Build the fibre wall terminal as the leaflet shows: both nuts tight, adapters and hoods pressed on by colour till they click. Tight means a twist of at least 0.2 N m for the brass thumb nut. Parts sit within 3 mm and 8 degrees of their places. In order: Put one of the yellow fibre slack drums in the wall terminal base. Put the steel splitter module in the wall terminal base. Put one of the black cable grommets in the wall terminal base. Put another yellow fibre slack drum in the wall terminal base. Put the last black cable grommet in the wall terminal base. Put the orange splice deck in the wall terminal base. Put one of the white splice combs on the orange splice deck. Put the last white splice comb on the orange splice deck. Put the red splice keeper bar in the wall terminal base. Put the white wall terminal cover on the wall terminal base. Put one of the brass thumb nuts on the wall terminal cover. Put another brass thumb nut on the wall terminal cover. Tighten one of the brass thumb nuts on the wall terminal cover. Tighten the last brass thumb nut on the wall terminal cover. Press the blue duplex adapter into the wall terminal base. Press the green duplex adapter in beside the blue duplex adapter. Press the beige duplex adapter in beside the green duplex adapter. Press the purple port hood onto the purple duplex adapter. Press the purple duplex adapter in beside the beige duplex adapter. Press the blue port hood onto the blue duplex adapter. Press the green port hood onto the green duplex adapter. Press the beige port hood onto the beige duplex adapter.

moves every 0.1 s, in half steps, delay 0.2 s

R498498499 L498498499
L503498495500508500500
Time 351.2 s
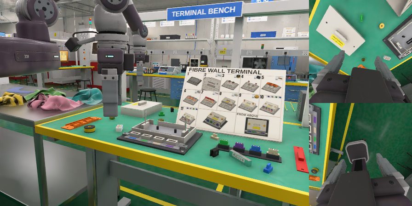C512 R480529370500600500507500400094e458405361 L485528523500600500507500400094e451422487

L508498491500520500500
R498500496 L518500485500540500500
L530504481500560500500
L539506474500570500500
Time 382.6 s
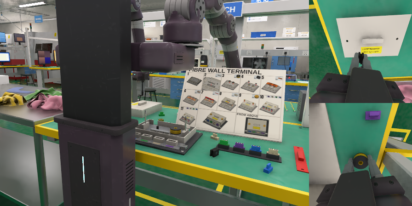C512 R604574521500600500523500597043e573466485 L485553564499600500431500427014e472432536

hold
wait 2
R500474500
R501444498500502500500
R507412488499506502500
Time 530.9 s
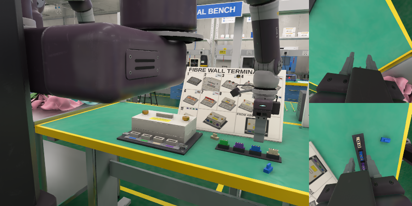C512 R588562413500600500453500412039e559446388 L436551498500600500401500486039e431440454

R498498499
hold
hold
hold
R493518496500500500488
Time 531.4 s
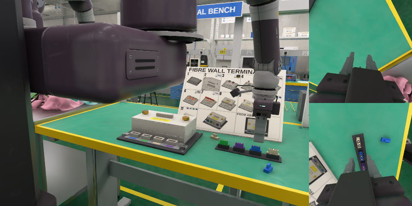C512 R588562413501600500453500412039e559446388 L436551498500600500401500486039e431440454

R489536496
R490536497
R497526498
R499514497
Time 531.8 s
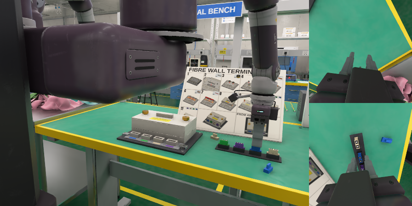C512 R586568413500600499453500412027e560450389 L436551498500600500401500486039e431440454

R499504497
hold
hold
R498498499500500500474
hold
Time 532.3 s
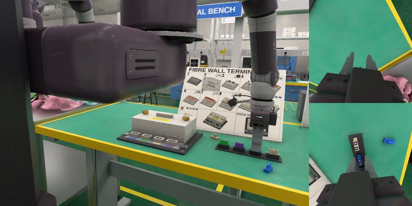C512 R586570413501600499453500412027e560452389 L436551498500600500401500486039e431440454

hold
hold
hold
hold
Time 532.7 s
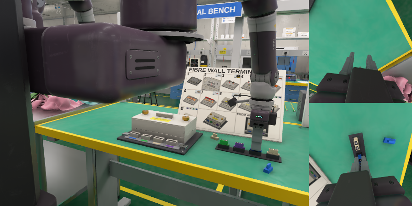C512 R586570413501600500453500412009e560452389 L436551498500600500401500486039e431440454

R500476496
R495452497
R464436506
R429432521
R403446530
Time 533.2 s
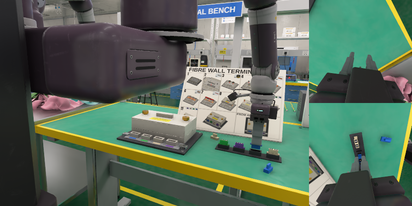C512 R583562413501600500453500412009e557444389 L436551498499600500401499486039e431440454

R387464537
R377472538499502502500
R374472539
R372472538
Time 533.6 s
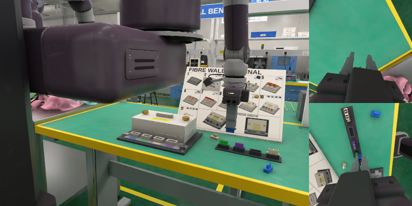C512 R560552421502600499452500412009e542433395 L436551498500600500401500486039e431440454

R374474536
R375480535
R377488534
R374496536
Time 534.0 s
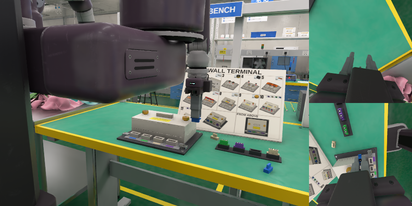C512 R533547429502600499452500412009e523427400 L436551498500600500401500486039e431440454

R371500540
R371502540502500501500
R377508534
R394536530
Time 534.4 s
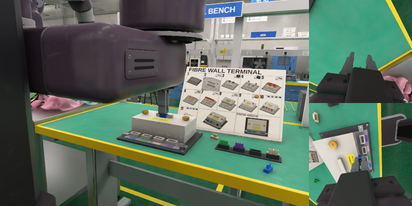C512 R505547437502600499452500412009e504429404 L436551498500600500401500486039e431440454

R414560528501500503500
R450566517
R484558507
R497538501
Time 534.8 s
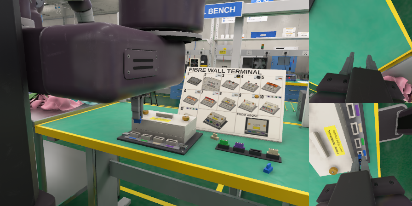C512 R487556442502600498452499412009e493437407 L436551498500600500401500486039e431440454

R498516499
hold
R498500499
hold
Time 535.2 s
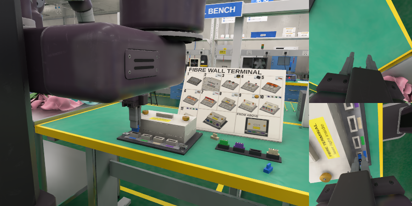C512 R486563443502600499452500412009e492445410 L436551498500600500401500486039e431440454

hold
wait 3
R502498497
hold
hold
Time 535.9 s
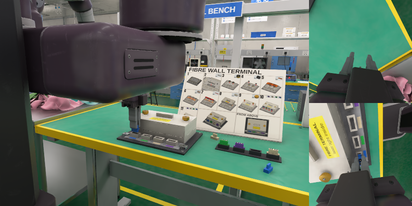C512 R486563443501600499452500412009e492445410 L436551498500600500401500486039e431440454

hold
R501498498
R502502501502498501500
R503504502
R503506499501500503500
R501508498
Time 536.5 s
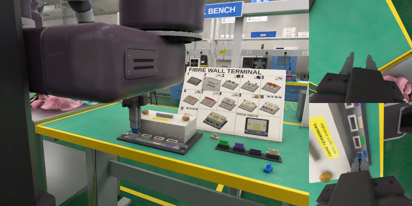C512 R487564444501600499453500412009e492446410 L436551498500600500401500486039e431440454

R499508497
R498508499
R500508500
R501510498
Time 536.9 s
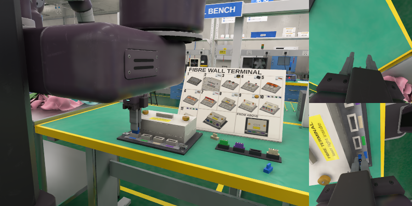C512 R486566444500600499453499412009e492448411 L436551498500600500401500486039e431440454

R501510498
R501512498
R501516498
R501520498
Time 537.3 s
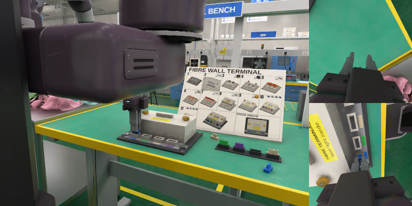C512 R486567444500600499453499412009e492449411 L436551498500600500401500486039e431440454

R500518496
R501498498
hold
hold
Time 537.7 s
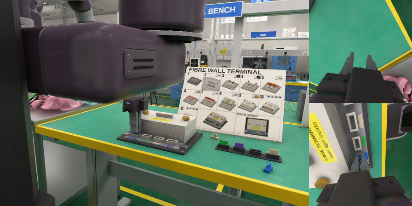C512 R486568444500600500453500412009e492450411 L436551498500600500401500486039e431440454

hold
hold
hold
R501500498500500500514
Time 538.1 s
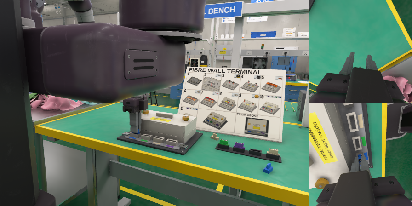C512 R486568444500600499453499412009e492449411 L436551498500600500401500486039e431440454

R501500498500500500509
hold
R501498498
hold
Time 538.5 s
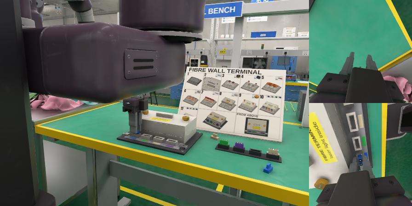C512 R487568444500600499453499412018e492450411 L436551498500600500401500486039e431440454

hold
R502474497
R502448497
R501432498
R505424499
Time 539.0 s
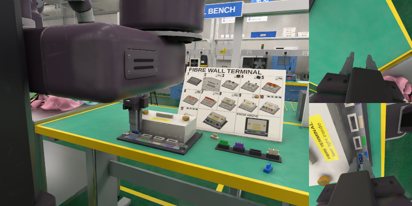C512 R487563444500600500453500412018e493445410 L436551498500600500401500486039e431440454

R531432491500500500500
R561448480
R590472474
R612492472
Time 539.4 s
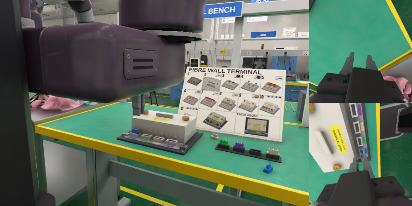C512 R493549442500600500453500412018e498432405 L436551498500600500401500486039e431440454

R622500468
R624502464
R628504462
R628508462501500498500
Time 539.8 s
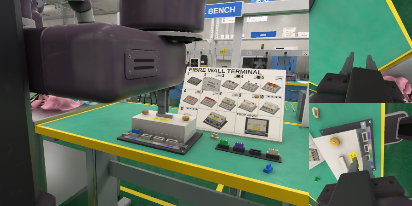C512 R519548437499600500453500412018e514429403 L436551498500600500401500486039e431440454

R625520463
R621536465
R616544466
R607544469
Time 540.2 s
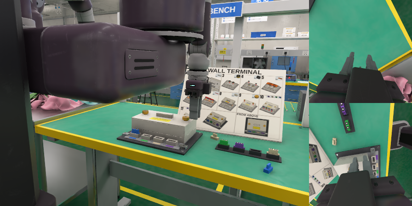C512 R545552429499600500453500412018e533433400 L436551498500600500401500486039e431440454

R584534473
R557524478
R530516488
R510510494
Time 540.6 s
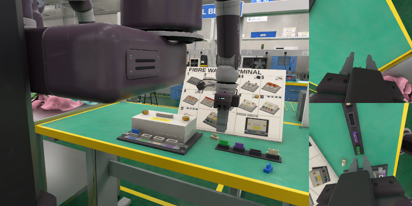C512 R563560425499600500453500412018e544440397 L436551498500600500401500486039e431440454

R501504498
hold
hold
hold
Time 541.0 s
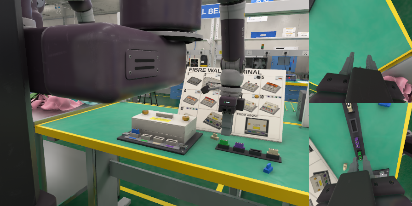C512 R565562424500600500453500412018e546443397 L436551498500600500401500486039e431440454

hold
R498520503500500500509
R496540507
R498540503
R500528500501500498500
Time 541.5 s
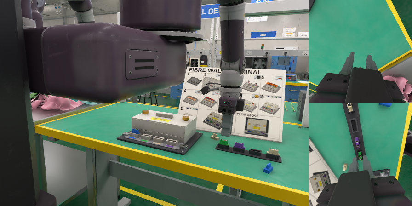C512 R565565425500600500453500412026e546447398 L436551498500600500401500486039e431440454

R499514497
hold
hold
hold
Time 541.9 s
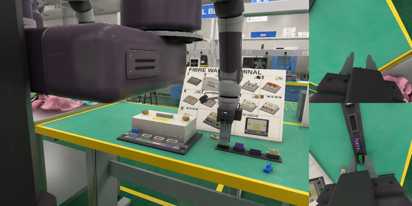C512 R565571425500600500453500412027e547451399 L436551498500600500401500486039e431440454

R501498498500500500474
hold
hold
hold
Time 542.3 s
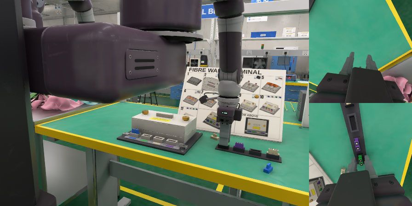C512 R565571425500600500453500412009e547451399 L436551498500600500401500486039e431440454

hold
hold
R498478499
R493456500
R462440505
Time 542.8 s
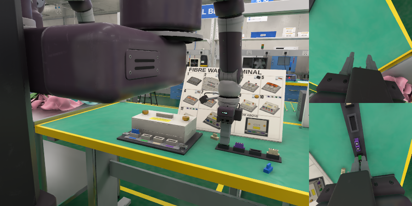C512 R565570425500600500453500412009e546449399 L436551498500600500401500486039e431440454

R426430511
R404428517
R396434522
R392452522
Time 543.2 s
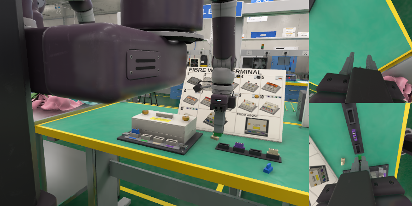C512 R554556427501600501453501412009e536435399 L436551498500600500401499486039e431440454

R385468520
R384484522
R383496524
R380504522
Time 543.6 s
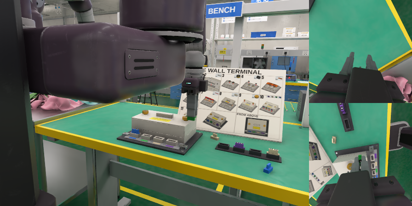C512 R530547432502600500453501412009e519428401 L436551498500600500401500486039e431440454

R381514515
R401540511
R428564508
R460566504
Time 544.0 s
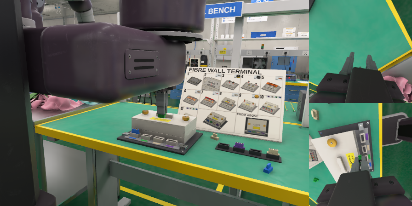C512 R505549437502600500453501412009e503432405 L436551498500600500401500486039e431440454

R487554499
R498534499
R499516497
R499506497
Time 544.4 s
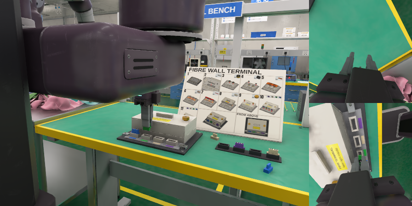C512 R497562438501600500453500412009e500442409 L436551498500600500401500486039e431440454

hold
hold
R501498498
hold
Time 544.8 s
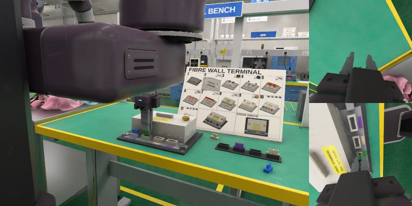C512 R497564438500600500453500412009e499443409 L436551498500600500401500486039e431440454

R501498498
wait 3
R502500497
R504502498
R505504499
R503508499
R501508498
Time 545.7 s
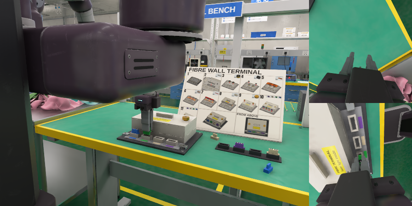C512 R498564438500600500453500412009e500444409 L436551498500600500401500486039e431440454

R501506498
R501508498
R501510498
R501510498
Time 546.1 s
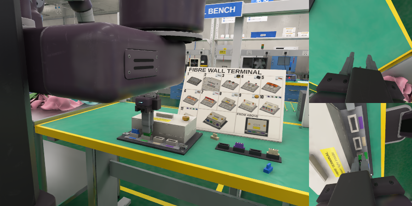C512 R498566438500600500453500412009e500445410 L436551498500600500401500486039e431440454

R501512498
R501516498
R501518498
R501516498
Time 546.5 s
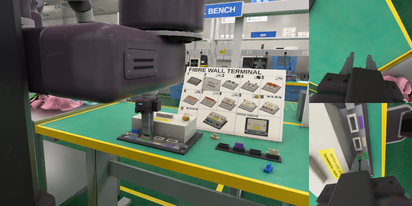C512 R498567438500600500453500412009e500446410 L436551498500600500401500486039e431440454

R501498498
hold
hold
hold
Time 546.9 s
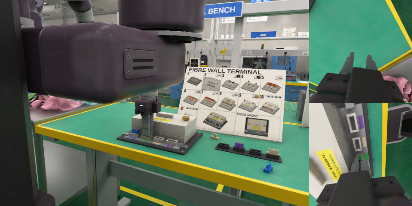C512 R498568438500600500453500412009e500447410 L436551498500600500401500486039e431440454

hold
hold
R501500498500500500514
R501500498500502500509
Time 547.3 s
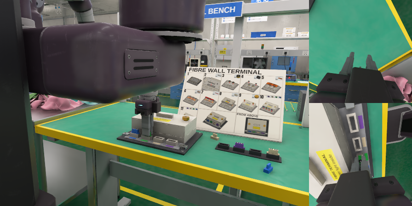C512 R498568438500600500453500412009e500447410 L436551498500600500401500486039e431440454

hold
hold
hold
hold
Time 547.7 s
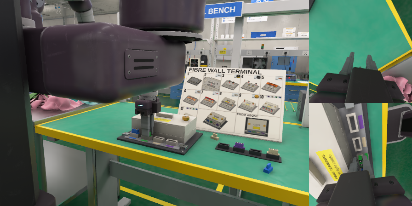C512 R498569438500600500452500412018e500447410 L436551498500600500401500486039e431440454

R501476498
R498452499
R498434499
R505426496
R525430489
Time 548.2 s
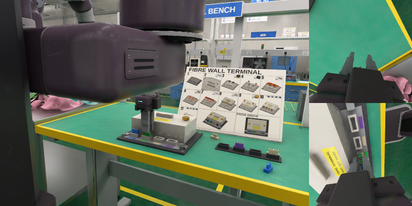C512 R498562438500600500452500412018e500439408 L436551498500600500401500486039e431440454

R550444483
R581472474
R607496466
R618506459
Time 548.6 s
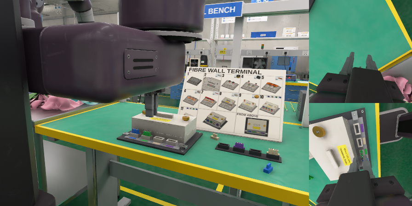C512 R505548436500600501452501412018e507429403 L436551498500600500401500486039e431440454

R619510452
R622514452
R623518454
R622522459
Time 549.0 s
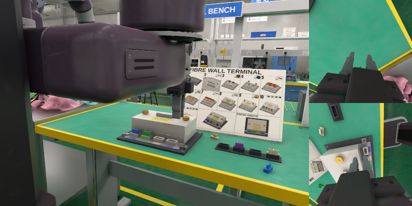C512 R531550427499600500452500412018e525429399 L436551498500600500401500486039e431440454

R620522460
R619520457
R618518454
R618516454
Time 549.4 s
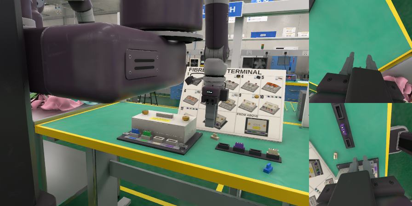C512 R557555419499600500452500412018e544435393 L436551498500600500401500486039e431440454

R618512459
R613512463
R607514466
R582512472
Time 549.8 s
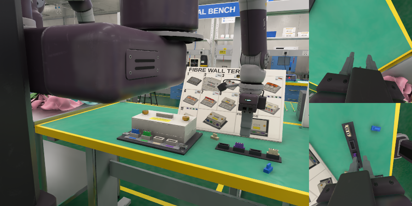C512 R582558410499600500452500412018e558441385 L436551498500600500401500486039e431440454

R556510480
R529508490
R508508498501500498500
hold
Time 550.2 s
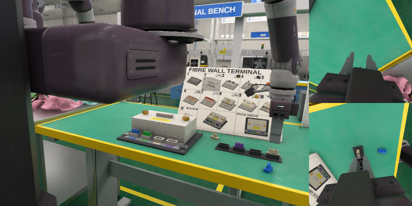C512 R598561405499600500452500412018e565447382 L436551498500600500401500486039e431440454

hold
hold
hold
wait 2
R498498499
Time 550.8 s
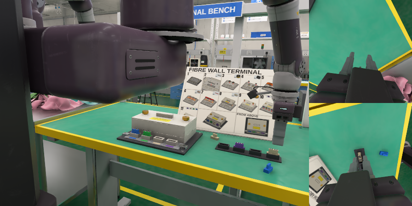C512 R599562406500600500452500412018e565448382 L436551498500600500401500486039e431440454

R497498501
hold
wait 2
R492518505500498500509
R488538512
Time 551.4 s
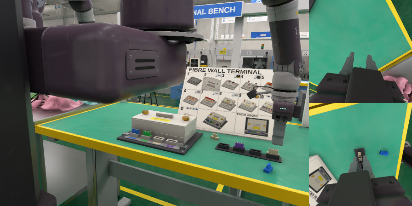C512 R598562406500600500452500412018e565448382 L436551498500600500401500486039e431440454

R492538509
R498528503
R500514500
hold
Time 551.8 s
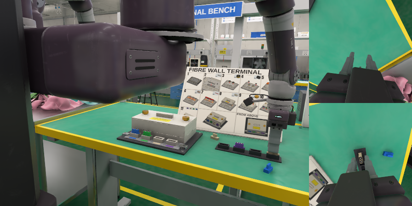C512 R597569408500600500453500412027e565454384 L436551498500600500401500486039e431440454

hold
hold
R498498499500500500474
hold
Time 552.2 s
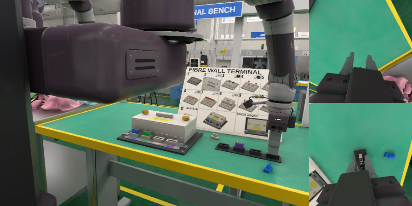C512 R597570408500600500453500412027e565455384 L436551498500600500401500486039e431440454

hold
hold
hold
hold
R501474498
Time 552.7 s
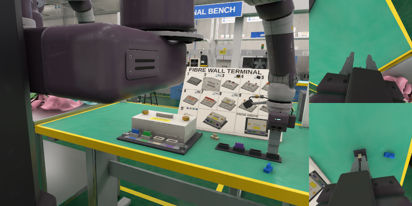C512 R597570408500600500453500412009e565456384 L436551498500600500401500486039e431440454

R492450498
R453444509
R408452522
R386460532
